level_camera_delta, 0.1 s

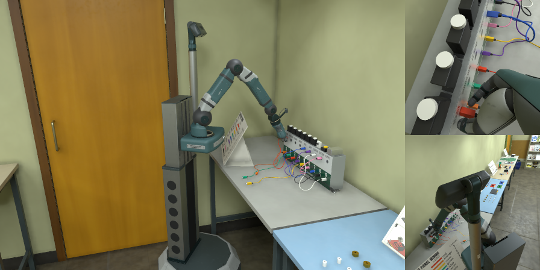R 517 657 2007, 41 62 67, 11 70 -71, 15, tips 15 25 124, 15 68 125, 7 44 68. Base. Camera 812, -1 30 95, 100 3 0

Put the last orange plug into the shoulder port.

R486494487500501500506t500496500i500505500m499499505 B500500500
